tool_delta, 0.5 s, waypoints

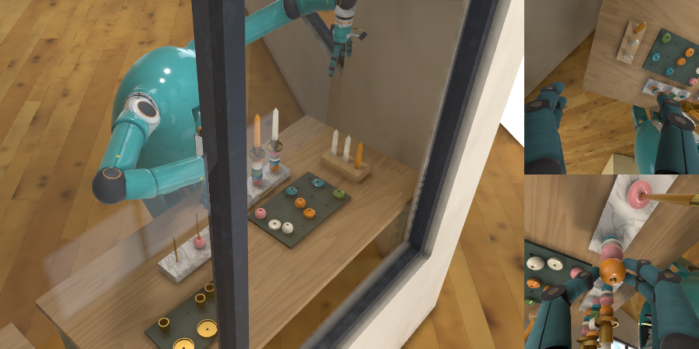R -124 1291 1291, 5 97 25, -98 0 21, 29, tips 0 -24 145, 12 23 147, -12 22 146. L 277 1037 1753, 0 100 0, -44 0 -90, 126, tips 0 75 145, 12 -74 147, -12 -74 147. Base. Camera 1432, 1 67 75, 100 -1 0

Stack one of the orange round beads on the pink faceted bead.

R502500509500500500485t500507498i500494498m500496499 L500500500 B500500500
